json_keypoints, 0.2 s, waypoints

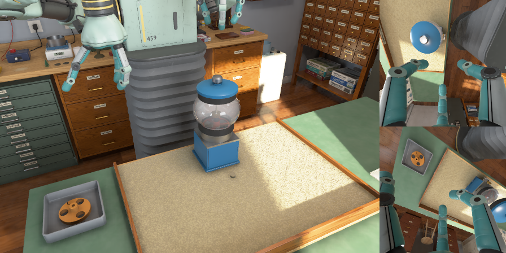R 497 -222 1136, 0 0 -100, -6 100 0, 83, tips 0 -102 136, 20 12 146, -20 11 146. L 384 102 1217, 0 0 -100, -79 -61 0, 66, tips 0 41 146, 35 -20 147, -35 -21 146. Base. Camera 1120 -246 1393, -80 26 -55, 33 94 -3
{"right": {"points": [496.8, -222.8, 1255.8, 499.9, -273.8, 1135.6, 493.9, -171.0, 1136.0], "thumb": [0.0, -102.2, 135.9], "index": [20.2, 11.5, 146.2], "middle": [-20.0, 11.4, 146.3]}, "left": {"points": [384.9, 101.9, 1336.9, 350.3, 75.7, 1217.0, 418.7, 128.2, 1216.8], "thumb": [0.0, 41.5, 146.5], "index": [35.4, -20.4, 146.6], "middle": [-35.4, -20.9, 146.1]}, "base": [0.0, 0.0, 0.000]}

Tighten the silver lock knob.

{"done": true}
